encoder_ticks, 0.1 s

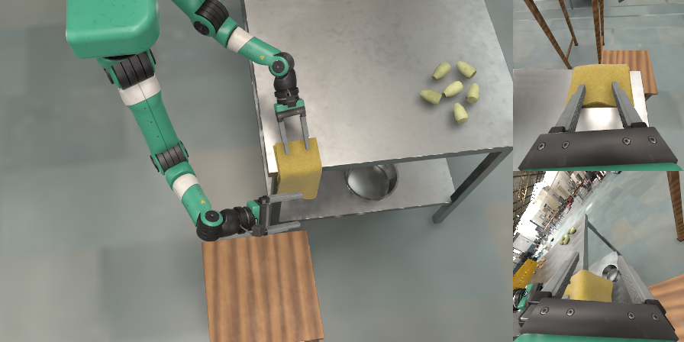R joints 67 17 90 -112 84 -21, 366 -486 915, 93 17 -33, -12 -69 -71, 74. L joints -37 47 37 -137 52 -62, 405 -271 842, 11 -76 -64, -99 -14 0, 50. Torso joints 243. Base. Camera 196 -959 2316, 5 39 -92, 99 -12 1
2809,2244,3068,771,3005,1807,74,1626,2580,2470,493,2642,1337,50,243,0,0,2048

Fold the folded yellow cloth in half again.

2809,2242,3071,770,3006,1808,74,1646,2529,2571,476,2696,1364,50,243,0,0,2048
